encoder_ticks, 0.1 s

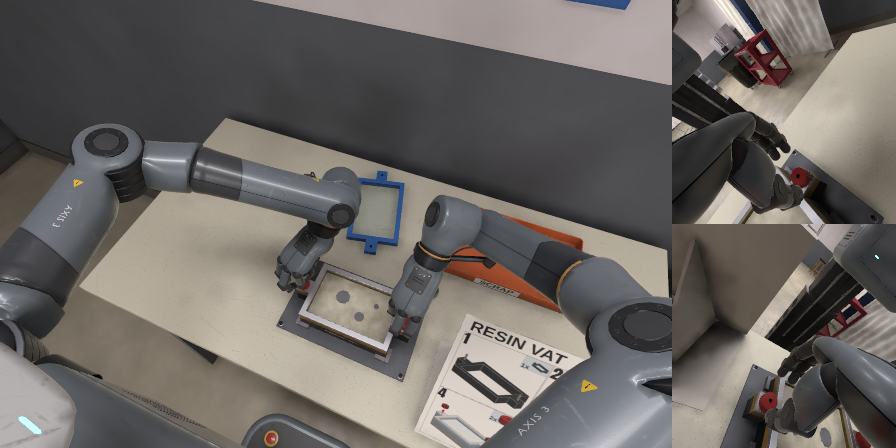R joints 94 57 -121 87 -42 79 36, 442 -179 982, 0 0 -100, -98 22 0, 45, tips 17 16 124, 26 78 125, 6 78 124, -13 40 67. L joints 84 37 -88 95 117 -98 -131, 447 65 981, 0 0 -100, 92 -39 0, 45, tips 17 -16 124, 26 -78 125, 6 -78 124, -13 -40 67. Torso joints 747. Base. Camera 156 -164 1699, 50 24 -83, 39 -92 -3
3119,2699,670,3035,1574,2944,2461,45,17,16,124,26,78,125,6,78,124,-13,40,67,3002,2469,1044,3130,3381,935,559,45,17,-16,124,26,-78,125,6,-78,124,-13,-40,67,747,0,0,2048

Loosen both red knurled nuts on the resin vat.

3109,2689,671,3027,1573,2937,2460,46,17,16,124,26,78,125,6,78,124,-13,40,67,2993,2465,1040,3126,3372,941,555,45,17,-16,124,26,-78,125,6,-78,124,-13,-40,67,747,0,0,2048
